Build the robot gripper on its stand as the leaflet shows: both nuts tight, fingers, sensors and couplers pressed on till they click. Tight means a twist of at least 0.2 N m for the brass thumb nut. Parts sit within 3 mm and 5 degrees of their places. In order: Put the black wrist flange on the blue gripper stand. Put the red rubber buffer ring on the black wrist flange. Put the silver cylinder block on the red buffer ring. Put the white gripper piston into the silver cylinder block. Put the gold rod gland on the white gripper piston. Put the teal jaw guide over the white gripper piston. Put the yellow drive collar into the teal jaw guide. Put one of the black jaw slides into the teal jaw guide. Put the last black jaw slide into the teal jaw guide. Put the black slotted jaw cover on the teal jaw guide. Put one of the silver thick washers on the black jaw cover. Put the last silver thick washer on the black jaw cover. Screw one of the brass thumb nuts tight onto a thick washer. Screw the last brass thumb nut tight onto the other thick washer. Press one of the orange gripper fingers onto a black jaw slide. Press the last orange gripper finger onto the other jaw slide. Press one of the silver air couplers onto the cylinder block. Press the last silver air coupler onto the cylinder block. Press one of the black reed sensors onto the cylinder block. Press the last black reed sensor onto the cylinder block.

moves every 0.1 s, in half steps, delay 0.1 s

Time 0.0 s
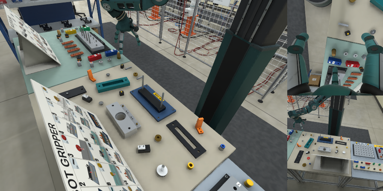C543 R481612475500600500405500469148t500416653i573542653m427542653e525538448

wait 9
R497498501
R483490504503492507500t500506500i495497500m505497500
R469480500505482515500t500512500i490494500m510494500
R470482472504460512500t500511500i490494500m510494500
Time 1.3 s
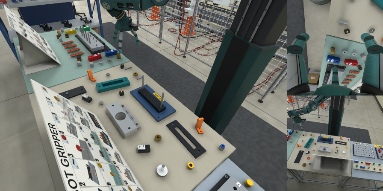C543 R477609475495600502407496463139t500422653i567539653m433539653e526540447

R476488440504440505500t500509500i491495500m509495500
R489500415505430496500t500506500i491495500m509495500
R500508401504426490500t500505500i491495500m509495500
R505514397500424488500t500505500i491495500m509495500
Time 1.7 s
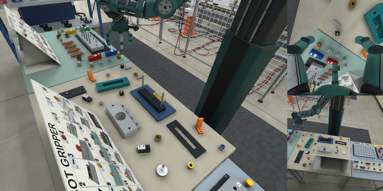C543 R474609458495600501437498422114t500433653i556532653m444532653e531550434

R504516399499424490500t500507500i491495500m509495500
R497516406499426494500t500508500i491495500m509495500
R490516411499424497500t500508500i490494500m510494500
R485516415500424500500t500508500i490494499m510494499
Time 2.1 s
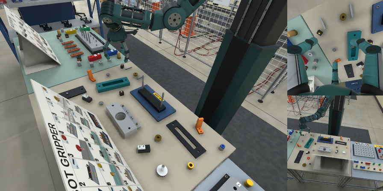C543 R474612437501600500490500401091t500442653i545526653m455526653e538556422

R485514415499424502500t500508500i490494494m510494494
R485514415499424502500t500508500i489494489m510494489
R483516414499424502500t500509499i489494485m511494485
R483516414499424502500t500512493i490494489m510494489
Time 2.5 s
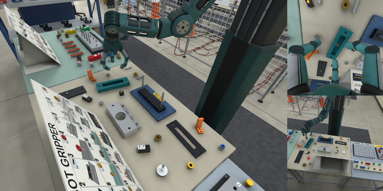C543 R470615418500600500547500412062t500452653i530518642m469518642e543559415

R484516412499426502500t500512489i491495494m509495494
R484516412498426499500t500511487i491495499m509495499
R484516412498424499500t500512490i495497500m505497500
R482516411497424501500t500509494i496498500m504498500
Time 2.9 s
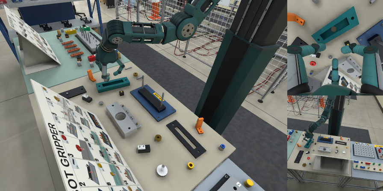C543 R467619399501600501588499452036t500468639i520512637m479512637e545559410

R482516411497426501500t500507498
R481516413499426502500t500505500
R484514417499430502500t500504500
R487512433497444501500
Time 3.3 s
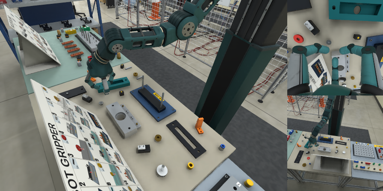C543 R463622380500600501600500506028t500476637i519511636m481511636e541556405

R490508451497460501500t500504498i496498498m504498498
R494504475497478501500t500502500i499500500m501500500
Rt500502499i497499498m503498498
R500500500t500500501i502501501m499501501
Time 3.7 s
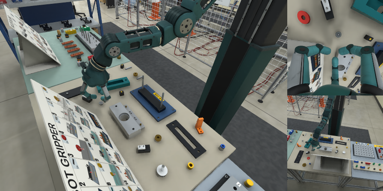C543 R462624373500600501597500525023t500479636i517510636m483510636e539553403

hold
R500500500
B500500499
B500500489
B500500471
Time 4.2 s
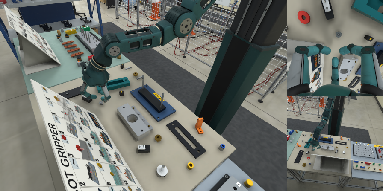C543 R462624373500600500597500525025t500479637i518511636m482510636e538553403

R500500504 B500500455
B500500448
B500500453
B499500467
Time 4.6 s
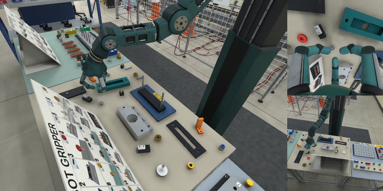C543 R455624394500600500599500511025t500479637i518511636m482510636e535553414

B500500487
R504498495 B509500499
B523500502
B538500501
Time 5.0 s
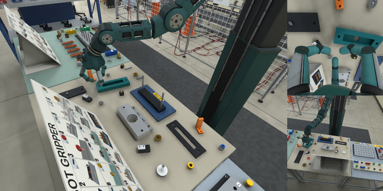C543 R452623399500600500600500507025t500479637i518511636m482510636e530553415

B550500501
B556500501
B557500501
B552500500
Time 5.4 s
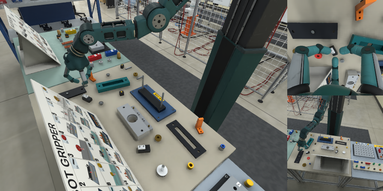C543 R429624396500600500600500507025t500479637i518511636m482510636e508553412

R506494500 B542500500
B529500500
B514500500
hold
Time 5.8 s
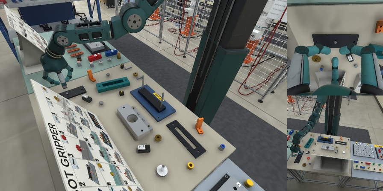C543 R413624394500600500600500508025t500479637i518511636m482510636e494553410

hold
hold
hold
hold
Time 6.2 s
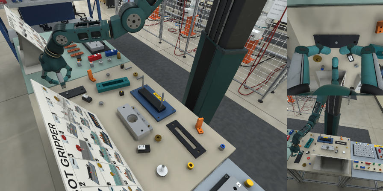C543 R414623394500600500600500507025t500479637i518511636m482510636e494553410

hold
R500508500e500508500
R502522501e500524500
R502536501e500538500
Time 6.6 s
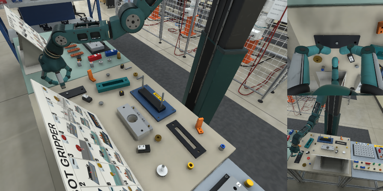C543 R413625394500600500600500507025t500479637i518511636m482510636e494555410

R500542500e500542500
R498538499e500540500
R500526500e500528500
hold
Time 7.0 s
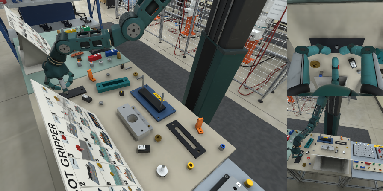C543 R413634394500600500600500507025t500479637i518511636m482510636e494563410

hold
hold
hold
hold
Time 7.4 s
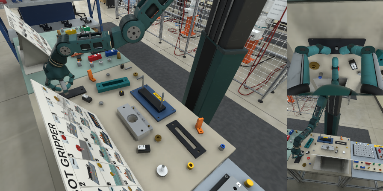C543 R414634394500600500600500507025t500479637i518511636m482510636e494563410

R503516503
R509530506500502500500
R509534506
R501528503
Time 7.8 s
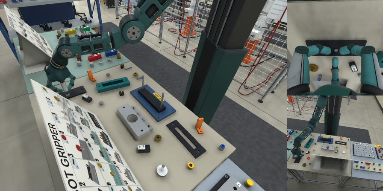C543 R415638395500600500600500507025t500479637i518511636m482510636e494563410

R500516500
hold
hold
Rt500505500i496498500m504498500
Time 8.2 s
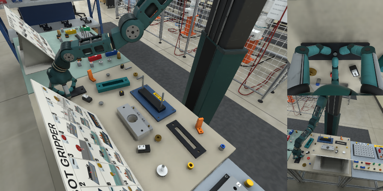C543 R415641395500600500600500507025t500479636i518511636m482510636e494563410

R504504500500498500500
Rt500505500i496498500m504498500
Rt500504500i496498500m504498500
R502502501t500503500i496498500m504498500
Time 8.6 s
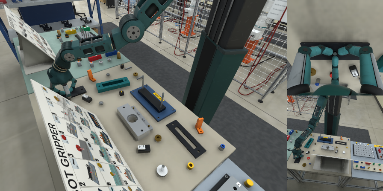C543 R415641395499600500600501507014t500485636i514508636m487508636e494563410

Rt500503500i496498500m504498500
Rt500504500i496498500m504498500
Rt500499500i496498500m504498500
Rt500499500i499500500m501500500
Rt500507495i491495493m509495493
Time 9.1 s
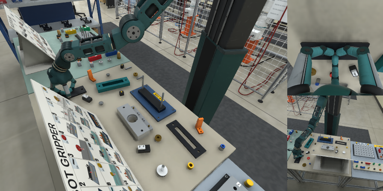C543 R415641395500600500600500507007t500486636i510506636m490506636e494563410

Rt500515489i483490484m517490484
R500502500500502500500t500519485i478487477m522487477
R500494500t500518486
R502484501
R498468499
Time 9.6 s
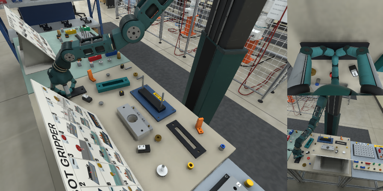C543 R415640395500600500600500507006t500488636i509505636m491505636e495564410

R498460499
R500470500
hold
hold
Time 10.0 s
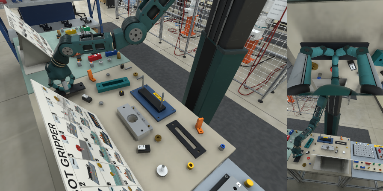C543 R415634395500600500600500507006t500488636i509505636m491505636e497565411

hold
hold
hold
R500480500
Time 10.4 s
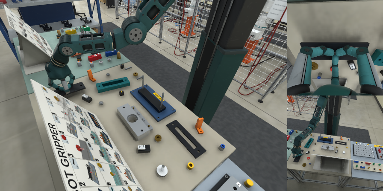C543 R415634395500600500600500507006t500488636i509505636m491505636e497565410

R500460500
R500448500
R500448500
R500466500
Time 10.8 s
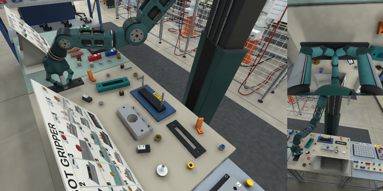C543 R415624395499600500600501507006t500488636i509505636m491505636e498566411

hold
R500498500
hold
B499500500
B490500500
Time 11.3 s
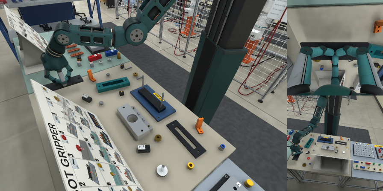C543 R415623395500600500600500507006t500488636i509505636m491505636e498566411

B475500500
B463500500
B460500500
B467500500
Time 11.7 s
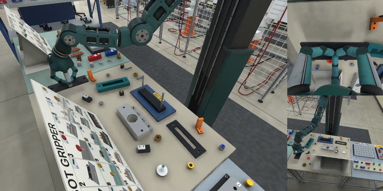C543 R426623396500600500600500507006t500488636i509505636m491505636e511566413

B482500500
hold
hold
hold
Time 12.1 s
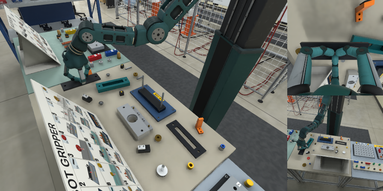C543 R434623397499600500600501507006t500488636i509505636m491505636e516566413

hold
hold
hold
hold
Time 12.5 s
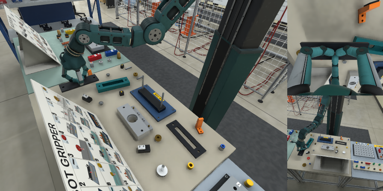C543 R434622397499600500600501507006t500488636i509505636m491505636e516566413

hold
hold
R515494500500522500500
R531488497500546500500
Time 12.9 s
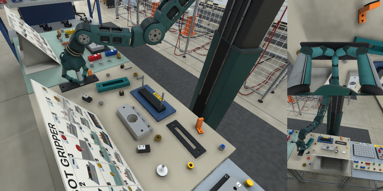C543 R433623397500600500600500504006t500488636i509505636m491505636e516567413

R542490493500562500500
R543490494500572500500
R543490494500576500500
R543488494500578500500
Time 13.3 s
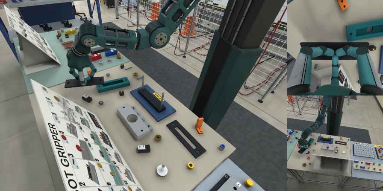C543 R442621396499600499590500457006t500488636i509505636m491505636e521570409

R546488493500578500500
R544488492500578500500
R529486488495576507500t500517486i479486477m521486477
R507482481491572516500i479486477m521486477
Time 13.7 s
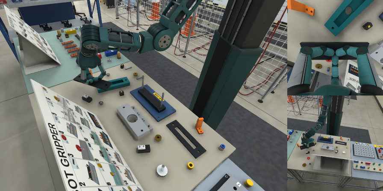C543 R451618395497600499551501414006t500488636i509505636m491505636e522569405

R480482475483566526500i479486477m521486477
R461482469475562535500i479486477m521486477
R456480469468560537500i479486477m521486477
R463480470461556532500i479486476m521486477
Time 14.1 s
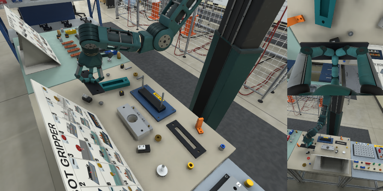C543 R445615388472596491504491400006t500488636i510506636m491505636e521568404

R471482471457556526500i479486476m521486477
R479484472454558523500i479486476m521486477
R487484473451558515500i479486476m521486477
R495486474449558510500i479486476m521486477
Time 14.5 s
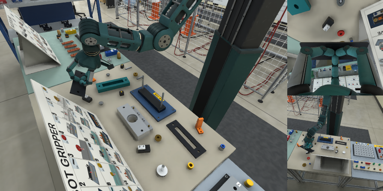C543 R439611381448583479467458416006t500488636i510506636m491505636e522569405

R503486475449558503500i479486476m521486477
R512488477449556497500i479486476m521486477
R519490475450556491500i479486476m521486477
R525490476450556486500i479486476m521486477
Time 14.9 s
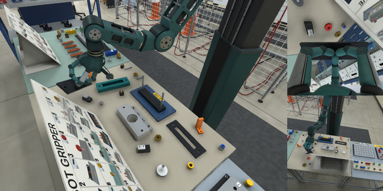C543 R440608376437573474439433459006t500488636i510506636m491505636e525571408

R531490476450556480500i479486476m521486477
R536490476451554476500i478486476m521486477
R542488476454552471500i478486476m521486477
R549486479453552466500i478486476m521486477
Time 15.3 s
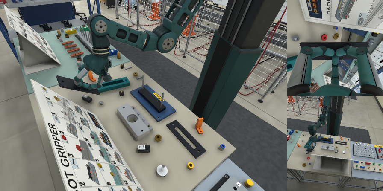C543 R447606370438574475422439513006t500488636i510506636m491505636e528574410

R556484479455552462500i478486476m521486477
R563484482458550459500i478486476m521486477
R574482489462548455500i478486476m521486477
R584482495466548450500i478486476m521486477
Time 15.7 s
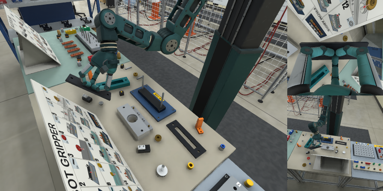C543 R461603366450582472424474559006t500488636i510506636m491505636e534577413

R595482506473548450500i478486476m521486477
R603486518483546452500i478486476m521486477
R604496531496536457500i478486476m521486477
R598504540506528464500i478486476m521486477
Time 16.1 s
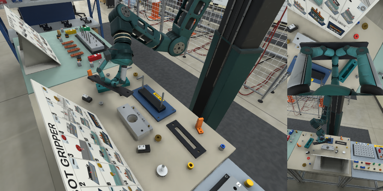C543 R482600368472591471447511584006t500488636i510506636m491505636e545582418

R595508547513530467500i478486476m521486477
R595510549516536470500i478486476m521486477
R596516550519540473500i478486476m521486477
R591522547522538477500t500516487i478486476m521486477
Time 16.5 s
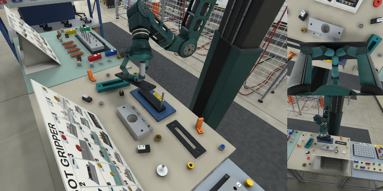C543 R504602378489598485472512595006t500489636i510506636m491505636e560585422

R567526538520526482500i478486476m521486477
R542528525513512488500i478486476m521486477
R520522515507504492500i478486475m521486476
R508512507504502495500i478486475m521486476
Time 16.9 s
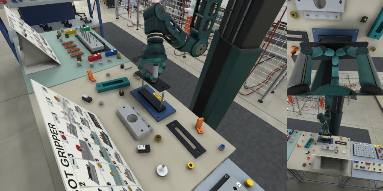C543 R518607386499600498489502599006t500488636i510506636m491505636e569585425

R503504503i478486475m521486476
Ri478486475m521486476
Ri478486475m521486476
Ri478486475m521486476
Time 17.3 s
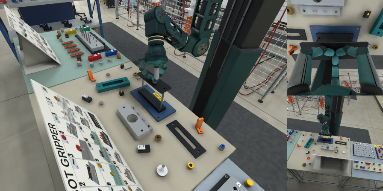C543 R518609387501600499490501599006t500488636i510506636m491505636e569585426

Ri478486475m521486476
Ri478486475m521486476
Ri478486475m521486476
Ri478486475m521486476
Ri478486475m521486476
Ri478486475m521486476
R498500499502500501500i478486475m521486476
R497506497505500504500i478486475m521486476
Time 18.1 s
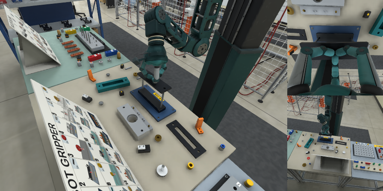C543 R518609387500600499490501599006t500488636i510506636m491505636e569585426

R498512495507500505500i478486475m521486476
R500512496506500502500i478486475m521486476
R499506497i478486475m521486476
R500504500i478486475m521486476
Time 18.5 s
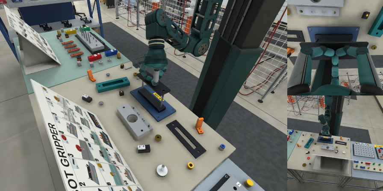C543 R518611386498600503490497599006t500488636i510506636m491505636e569585426

R500504500i478486475m521486476
R500506500i478486475m521486476
R500508500i478486475m521486476
R500506500i478486475m521486476
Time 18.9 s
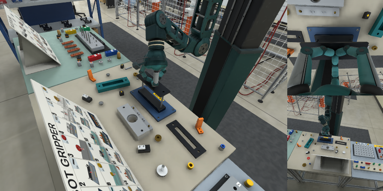C543 R518612386498600503490497599006t500488636i510506636m491505636e570585426

R500504500i478486475m521486477
Ri478486475m521486477
Ri478486475m521486476
Rt500516488i478486475m521486476
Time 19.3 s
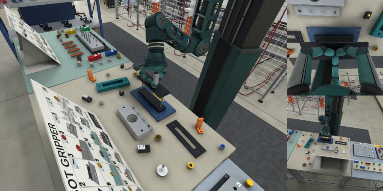C543 R518613386498600503490497599006t500488636i510506636m491505636e570585426

Ri478486475m521486476
Ri478486475m521486476
Ri478486475m521486476
R500500500i478486475m521486476
R500510500i478486475m521486476
R500522500i478486475m521486476
R500530500i478486475m521486476
R500532500i478486475m521486476
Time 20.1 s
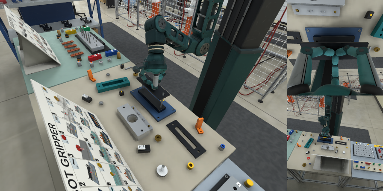C543 R518618386498600503490497599006t500488636i510506636m491505636e572585427

R500532500i478486475m521486476
R500532500i478486474m521486476
R500532500i478486474m521486476
R500532500i478486474m521486476
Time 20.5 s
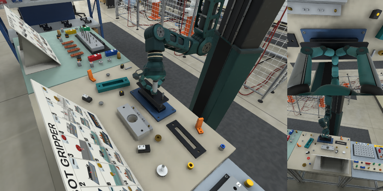C543 R518625386498600503490497599006t500488636i510506636m491505636e575585428

R500532500i478486474m521486476
R500532500i478486474m521486476
R500526500i478486474m521486476
R500516500i478485474m521486476
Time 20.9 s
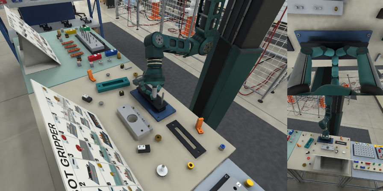C543 R518632386498600503490497599006t500488636i510506636m491505636e576585429

R500508500i478485474m521486476
Ri478485474m521486476
Ri478485474m521486476
Ri478485474m521486476
Ri478485474m521486476
Ri478485474m521486476
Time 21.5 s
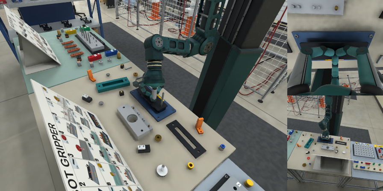C543 R518633386498600503490497599006t500488636i510506636m491505636e576584429

Ri478485474m521486476
Ri478485474m521486476
R500502500t500512492i482488482m517488483
Rt500504497i493495494m507495495
Rt500499500i500500501m499500500
Rt500498500i501501500
R500502500500502500500t500498500i502501500m498501500
Rt500497500i503502500m497502500
R500500500t500494500i506504500m494504500
R500492500t500489500i510506500m490506500
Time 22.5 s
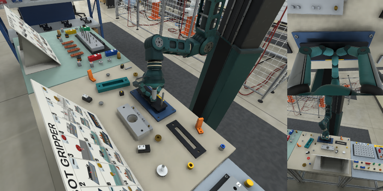C543 R518633386498600503491497600013t500484636i513507636m487507636e577584429

R496482500t500485501i513508500m487508500
R478472495500508500500t500488502i511507500m488507500
R458468492500520500500
R435476489500530500500t500498500
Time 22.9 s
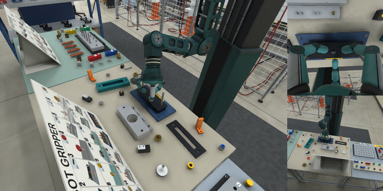C543 R513628385498600503498497600044t500469638i526515636m474515636e572585427

R417488486498534499500m499501501
R402492482498540499500t500500499
R393490481499542502500
R389488481499540502500
